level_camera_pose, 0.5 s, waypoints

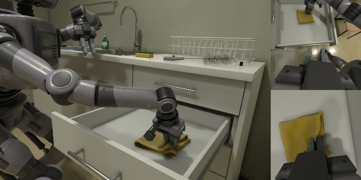R 146 348 577, 25 90 37, 80 2 -60, 11. L -201 55 813, 34 82 -46, -80 0 -60, 28. Camera 998, 1 26 97, 100 -5 0
R536587394525590537580502440011 L450514453534582454420500440028

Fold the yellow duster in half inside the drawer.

R535584395525590536580502440006 L450514453535582455421500439028
